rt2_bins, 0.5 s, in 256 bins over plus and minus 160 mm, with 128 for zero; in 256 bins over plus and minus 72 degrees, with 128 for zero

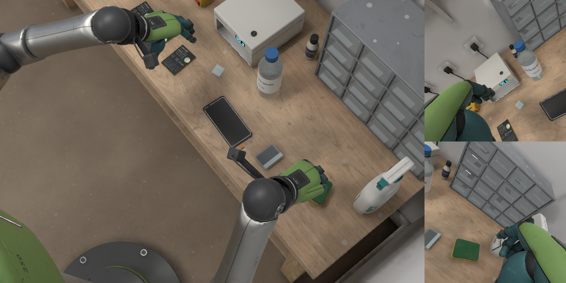R 608 -197 1045, 0 0 -100, 100 0 0, 85, tips 15 -12 123, 18 105 124, 4 70 116, -13 74 119, -27 87 108. L 598 227 1056, 0 0 -100, -100 0 0, 96, tips 15 12 123, 21 -106 124, 4 -106 125, -13 -107 122, -28 -104 102. Camera 342 -357 2104, 17 31 -94, 79 -61 -6

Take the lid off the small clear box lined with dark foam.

0 128 128 128 128 128 128 65 128 128 128 127 128 128 129 119 109 129 118 102 130 107 94 128 128 128 128 128 128 0 128 128 128 128 128 128 128 128 128 128 128 128 128 128 128
